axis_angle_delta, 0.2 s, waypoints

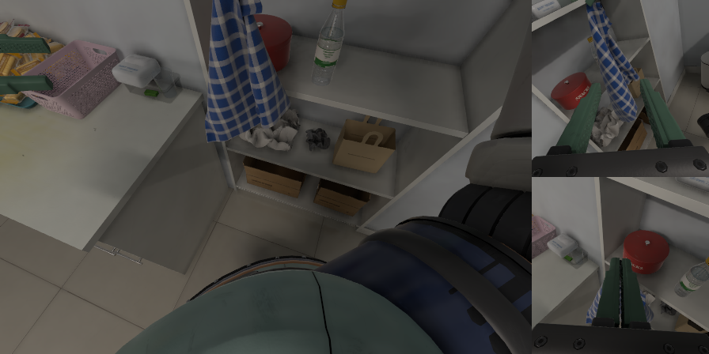R 484 -145 1203, 87 -15 -47, -18 -98 -2, 2. L 486 132 1109, -7 -98 -21, -95 13 -29, 50. Head -25 59. Camera 101 -28 1286, 46 -21 -86, -42 -91 0

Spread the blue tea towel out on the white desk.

right position: 1.2 2.4 2.3; rotation: -0.11 -0.86 0.50 9.0; gripper: 0.4
left position: 0.8 0.4 -0.1; rotation: -0.65 0.46 0.60 6.7
